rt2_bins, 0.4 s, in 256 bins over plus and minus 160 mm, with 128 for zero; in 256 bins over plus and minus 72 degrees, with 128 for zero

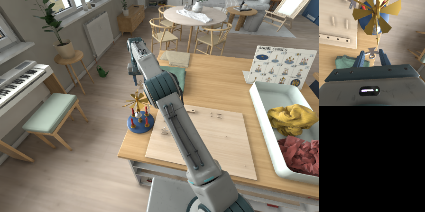R 636 388 247, -1 0 -100, -23 97 0, 43. Base. Head 10 48. Camera 1 164 783, 66 12 -74, 17 -99 0

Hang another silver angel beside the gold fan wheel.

0 124 141 102 129 128 129 179 128 128 128 128 128
